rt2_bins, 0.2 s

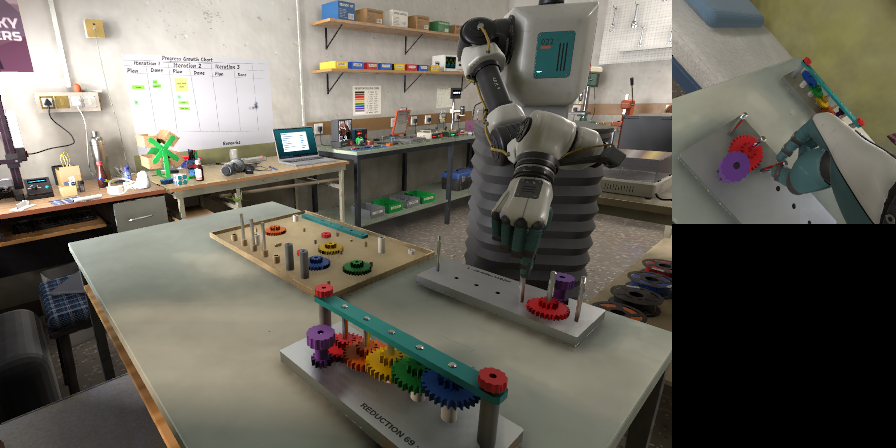R 631 -159 901, 3 -3 -100, 92 -39 4, 0, tips 15 36 125, 16 57 126, 6 45 64, -10 43 56, -22 41 51. Base. Camera 1259 -332 1160, -93 -19 -30, -20 98 -3

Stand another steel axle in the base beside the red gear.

0 128 128 127 128 128 128 225 128 121 127 128 135 127 128 127 131 128 126 130 129 126 130 128 128 128
